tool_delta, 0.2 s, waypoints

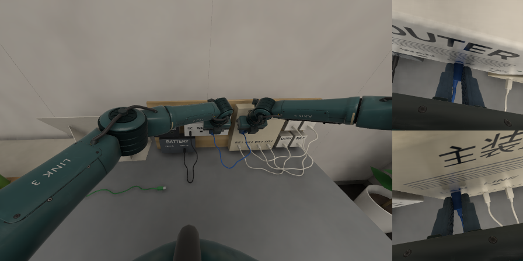R 231 386 516, -3 85 53, 100 0 5, 14. L 82 386 511, -3 85 52, 100 0 6, 14. Base. Camera 1336, 0 60 80, 100 0 0

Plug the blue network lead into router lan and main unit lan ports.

R500500500499500500516 L501500503500501500516 B500500500
